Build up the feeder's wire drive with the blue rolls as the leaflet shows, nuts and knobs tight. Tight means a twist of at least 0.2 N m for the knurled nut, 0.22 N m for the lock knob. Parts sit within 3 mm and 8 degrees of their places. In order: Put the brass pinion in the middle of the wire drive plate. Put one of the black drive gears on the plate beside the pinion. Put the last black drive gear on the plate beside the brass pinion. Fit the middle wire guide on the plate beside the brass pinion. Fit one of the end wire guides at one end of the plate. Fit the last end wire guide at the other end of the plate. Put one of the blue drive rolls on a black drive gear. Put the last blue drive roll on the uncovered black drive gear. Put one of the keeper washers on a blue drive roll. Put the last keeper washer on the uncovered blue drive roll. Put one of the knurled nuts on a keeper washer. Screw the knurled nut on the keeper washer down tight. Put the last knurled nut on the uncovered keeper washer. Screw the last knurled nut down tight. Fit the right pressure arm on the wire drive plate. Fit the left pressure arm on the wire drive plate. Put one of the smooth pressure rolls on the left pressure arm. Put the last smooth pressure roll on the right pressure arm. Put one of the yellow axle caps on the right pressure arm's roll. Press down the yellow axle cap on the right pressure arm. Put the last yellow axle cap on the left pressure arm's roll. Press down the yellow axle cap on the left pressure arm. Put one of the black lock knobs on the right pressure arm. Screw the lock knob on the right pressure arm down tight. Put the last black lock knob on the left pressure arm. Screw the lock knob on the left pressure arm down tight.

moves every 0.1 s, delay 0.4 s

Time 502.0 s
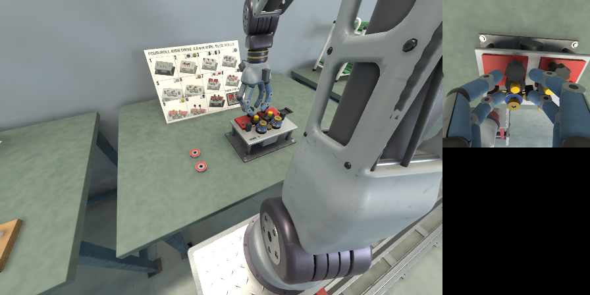C549 R530578367509599487581500559036t518474647i518526647m482525647r482474647e533472293 E476548

R498500507500437500500
R497500506500439499500
R495500505500440499500
R494500505500442500500
R494499504500444500500
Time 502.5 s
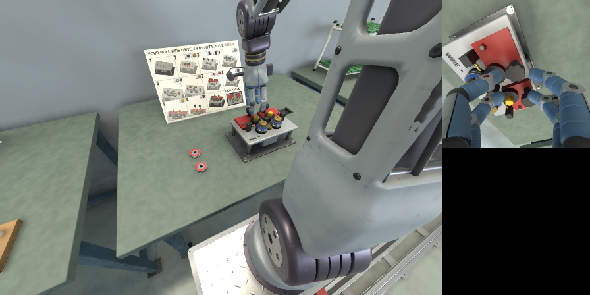C549 R531578371517599501494500600036t518474647i518526646m482525647r482474647e533471288 E476548

R494500502500445499500
R494500500500446499500
R494501499500446500500
R494502498500446500500
R494503497500447500500
